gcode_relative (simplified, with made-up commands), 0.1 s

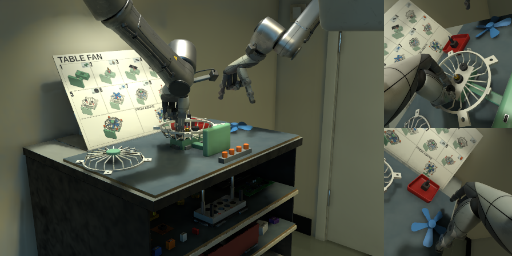R 663 -260 113, 0 0 -100, 99 13 0, 73, tips 9 -10 133, 16 112 134, 7 47 80, -11 44 71. L 623 6 61, 0 1 -100, -90 43 0, 6, tips 16 -33 134, 18 -64 135, 7 -47 72, -11 -45 63. Camera -245 675 346, 75 -62 -25, -64 -77 -2

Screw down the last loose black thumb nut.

T1 G91 G1 X0.0 Y0.1 Z0.0 A0.0 B0.0 C0.0 S73.7
T2 G91 G1 X0.0 Y0.1 Z0.0 A0.1 B-0.4 C-0.5 S0.0
T2 M100 (middle) 0.0 -0.1 -0.9
